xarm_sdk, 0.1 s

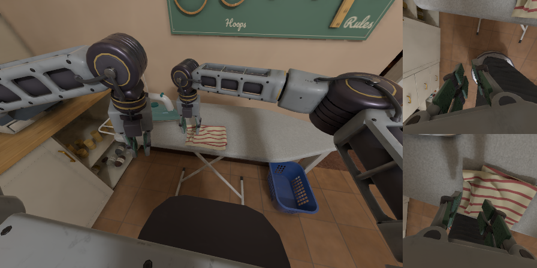R 521 132 949, 2 0 -100, 7 -100 0, 48. L 318 231 1042, -2 18 -98, 45 -88 -17, 20. Camera 103 14 1346, 69 12 -71, 17 -99 0
right.set_servo_cartesian([521.0, 132.4, 948.8, 180.0, -1.3, 3.9])
right.set_gripper_position(365)
left.set_servo_cartesian([318.4, 231.1, 1042.5, -170.3, -3.6, 26.7])
left.set_gripper_position(150)

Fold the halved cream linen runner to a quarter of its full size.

right.set_servo_cartesian([524.8, 165.2, 958.7, 179.9, -1.3, 5.4])
right.set_gripper_position(395)
left.set_servo_cartesian([318.7, 231.4, 1042.3, -170.3, -3.6, 26.7])
